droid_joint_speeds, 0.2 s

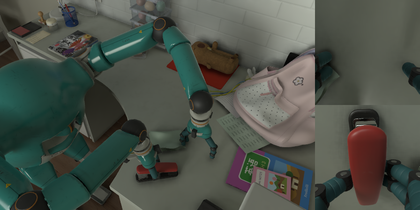R joints 133 36 -83 99 90 -74 -43, 494 97 37, 18 19 -97, -72 70 0, 16, tips 0 -17 145, 12 15 145, -12 17 146. L joints -27 145 53 91 -63 64 35, 566 268 21, 8 -1 -100, 100 -5 8, 99, tips 0 59 146, 12 -57 146, -12 -58 146. Torso joints 268. Camera 754 -259 829, -40 56 -73, 82 57 -1

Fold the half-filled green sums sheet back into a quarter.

[0.00, 0.00, 0.00, 0.00, 0.00, 0.00, 0.00, 0.85, 0.000, -0.032, 0.006, 0.000, 0.031, 0.006, 0.000, 0.032, 0.007, 0.00, 0.00, 0.00, 0.00, 0.00, 0.00, 0.00, 0.23, 0.000, 0.000, 0.000, 0.000, 0.001, 0.006, 0.000, 0.004, 0.005, 0.000]
